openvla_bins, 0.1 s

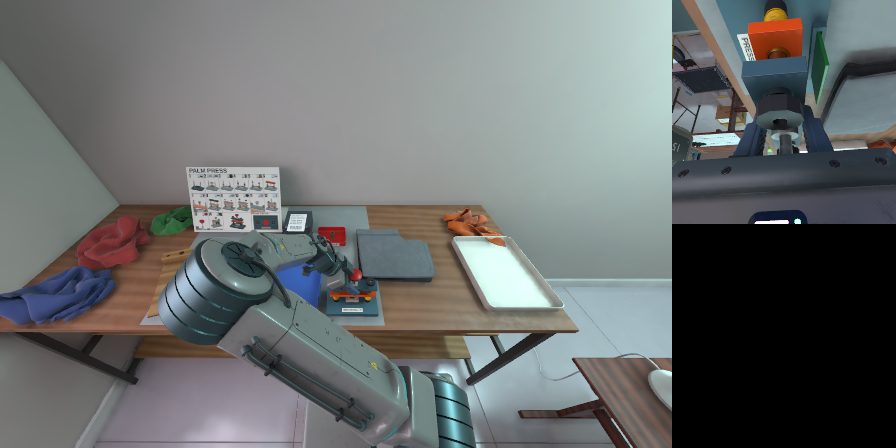R 60 203 734, 57 61 54, 0 -67 75, 36. Base. Head 0 42. Camera 1553, 0 -74 -67

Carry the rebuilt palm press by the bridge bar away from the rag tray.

128 126 127 128 128 128 1 128 128 128 128 128
